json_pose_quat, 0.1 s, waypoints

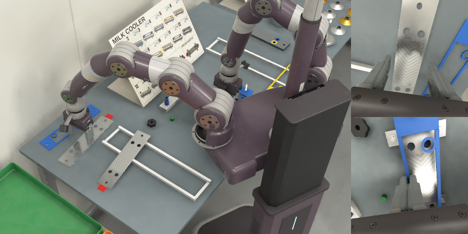R 282 -8 72, 0 0 -100, -90 -43 -1, 5. L 397 532 42, 0 0 -100, 86 51 0, 67. Base. Camera -832 794 1445, 60 -32 -73, -46 -89 0
{"right": {"position": [0.282, -0.008, 0.072], "rotation": [0.002, -0.845, 0.534, -0.001], "gripper": 0.005}, "left": {"position": [0.397, 0.532, 0.042], "rotation": [0.000, -0.496, -0.868, 0.002], "gripper": 0.067}, "base": [0.000, 0.000, 0.000]}

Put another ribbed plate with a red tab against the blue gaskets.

{"right": {"rotation": [-0.001, -0.843, 0.538, 0.000], "gripper": 0.000}, "left": {"position": [0.396, 0.533, 0.042], "rotation": [0.001, -0.495, -0.869, 0.001]}, "base": [0.000, 0.000, -0.001]}
